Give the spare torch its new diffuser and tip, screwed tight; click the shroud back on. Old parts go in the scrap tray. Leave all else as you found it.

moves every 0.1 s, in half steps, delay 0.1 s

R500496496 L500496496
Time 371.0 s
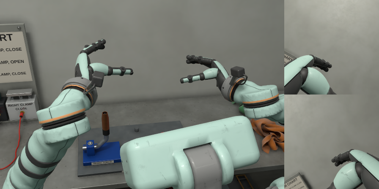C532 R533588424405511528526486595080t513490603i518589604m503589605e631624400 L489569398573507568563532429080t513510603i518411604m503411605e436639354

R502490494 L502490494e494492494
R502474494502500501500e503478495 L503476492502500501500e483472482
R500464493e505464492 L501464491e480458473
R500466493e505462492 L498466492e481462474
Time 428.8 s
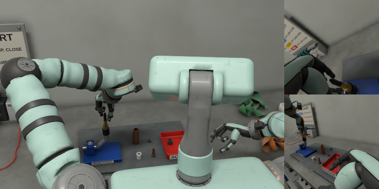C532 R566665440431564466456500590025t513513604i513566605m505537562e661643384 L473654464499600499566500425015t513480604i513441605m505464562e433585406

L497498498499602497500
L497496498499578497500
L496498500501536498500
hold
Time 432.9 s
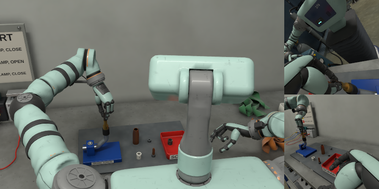C532 R567665440431564466456500590025t513513604i513566605m505537562e661643384 L473654464499600500418499557000t513470604i515453606m505462553e426618414

L497500498500394496500
L497498498502394497500
L497498498501394498500
L498498496502420497500
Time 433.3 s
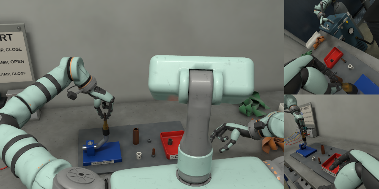C532 R566665440431564466456500590025t513513604i513566605m505537562e661643384 L473654464499600500402499480000t513470604i515453606m505462553e412625402

L498498496502462497500
hold
hold
hold
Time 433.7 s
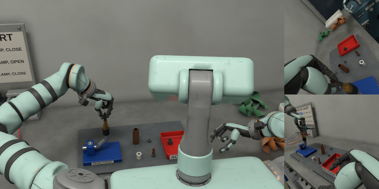C532 R566665440431564466456500590025t513513604i513566605m505537562e661643384 L473654464500600500416500446000t513470604i515453606m505462553e408625397

Lt501496499i500505499
Lt499500500i500501500
Lt500501500i500499500
Lt500502500i500499499
Lt501502500i500498499
L499498497t501503500i500498500
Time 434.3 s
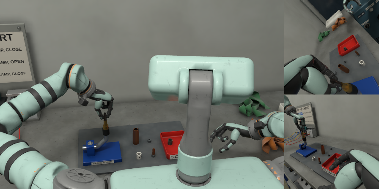C532 R566665440431564466456500590025t513513604i513566605m505537562e661643384 L473654464500600500416500446002t513472604i514451606m505462553e408625397

Lt500508500i499490500m500500502
Lt500508500i499490500m500501506
Lt500506500i499493499m500500505
Lm500500505
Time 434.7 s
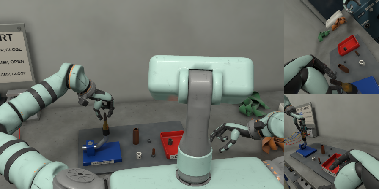C532 R566665440431564466456500590025t513513604i513566605m505537562e661643384 L473654464500600500416500446012t513478604i514444606m505463555e408625397

Lm500500504
Lm500501504
L499498497500524500500m500500502
L499498497500566500500m500500501
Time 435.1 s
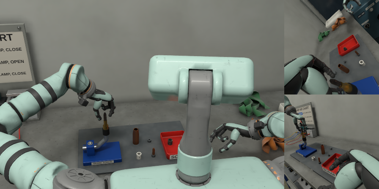C532 R566665440431564466456500590025t513513604i513566605m505537562e661643384 L473654464500600500416500446015t513480604i513441605m506463561e408625397

L498498499500594500500
L500498500500604500500
L501496498500606500500
L501496498499604502500
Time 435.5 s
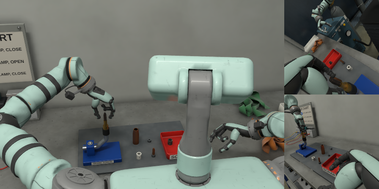C532 R566665440431564466456500590025t513513604i513566605m505537562e661643384 L472654464500600500400500506016t513481604i513441605m506463562e415624405

L500496496501604503500
L500496496502606501500
L499496497501604503500
L499496497501604503500
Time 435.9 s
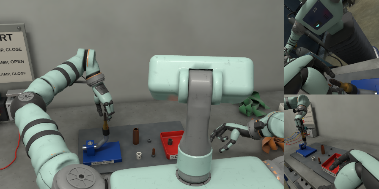C532 R566665440431564466456500590025t513513604i513566605m505537562e661643384 L473654464501600500436501576016t513481604i513441605m506463562e431614417

L499496497501604503500
L499494497501604503500
L497494498501606503500
L495496497501606503500
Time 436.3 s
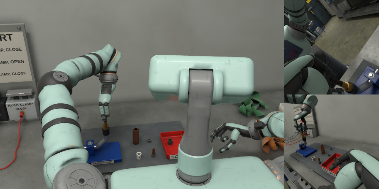C532 R567665440431564466456500590025t513513604i513566605m505537562e661643384 L473654464501600500510500600016t513481604i513441605m506463562e448601422

L496498495501606503500
L496498495502604501500
L497498498502604501500e484472480
L497496498502604501500
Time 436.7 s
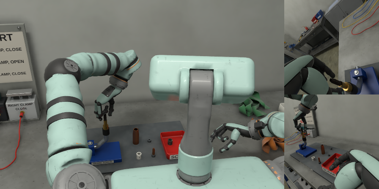C532 R567665440431564466456500590025t513513604i513566605m505537562e661643384 L473654464501600499579500561016t513481604i513441605m506463562e453591419

L497496498502602501500
L499496497500602500500
L499498497500602500500
L498496496501602498500e429502462
